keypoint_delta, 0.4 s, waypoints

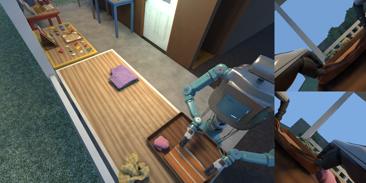R 387 1089 380, -45 77 -46, -54 -64 -55, 0, tips 15 38 125, 21 52 126, 2 51 126. L 522 1090 198, -55 77 -33, 65 64 40, 0, tips 15 -37 125, 21 -52 126, 2 -51 126. Base. Camera 1970, 3 77 64, 100 -4 0

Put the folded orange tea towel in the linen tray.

R514533511505505504504506503t504532485i498479490m503489494 L514533511506505502505506502t503467485i497523489m503511494 B499500500
